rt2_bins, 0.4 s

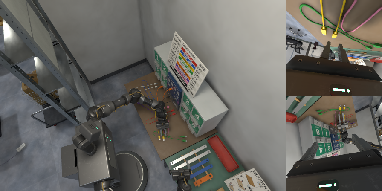R 541 -171 319, 18 80 -57, -98 22 0, 110. L 532 128 59, -12 -66 -74, 98 -18 0, 25. Base. Camera 378 -339 1643, 5 50 -86, 96 -26 -10

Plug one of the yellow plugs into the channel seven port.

0 128 128 128 128 128 128 0 125 126 119 128 127 121 198 128 128 128
